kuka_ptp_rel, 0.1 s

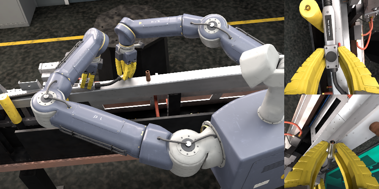R joints 105 -22 -116 44 -75 87 102, 612 275 1081, -6 16 -98, -94 -34 0, 16. L joints 100 55 -97 98 -146 124 72, 611 454 1102, 9 34 -94, 97 -26 0, 31. Camera -340 451 2008, 65 -17 -74, -32 -95 -6

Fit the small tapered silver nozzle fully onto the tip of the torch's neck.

R: PTP_REL {A1 0.10, A2 0.33, A3 0.05, A4 0.53, A5 -0.01, A6 -0.21, A7 0.22}
R: GRIP(3.5)
L: GRIP(3.4)
